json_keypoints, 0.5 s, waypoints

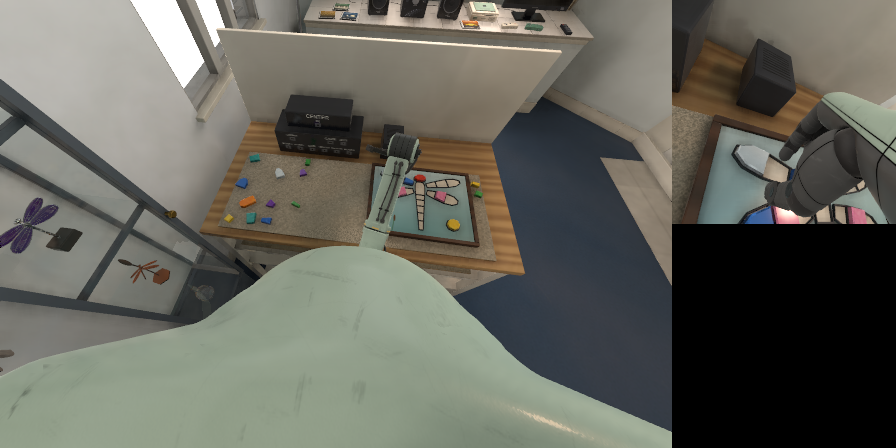R 696 -153 79, 0 0 -100, 91 -42 0, 17, tips 19 30 149, 20 82 150, 8 51 86, -13 49 78. Camera 94 7 746, 47 5 -88, 12 -99 0
{"arm": {"points": [695.6, -152.5, 198.5, 679.1, -144.8, 78.5, 713.0, -160.4, 78.6], "thumb": [19.2, 30.3, 148.9], "index": [19.9, 82.0, 150.4], "middle": [8.3, 51.5, 86.3], "ring": [-13.3, 48.6, 78.5]}}

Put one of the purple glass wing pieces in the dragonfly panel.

{"arm": {"points": [692.0, 41.0, 202.3, 678.2, 55.5, 82.4, 704.7, 27.0, 82.2], "thumb": [19.2, 29.2, 148.4], "index": [19.3, 82.7, 150.3], "middle": [8.3, 52.4, 89.2], "ring": [-13.3, 48.5, 79.0]}}
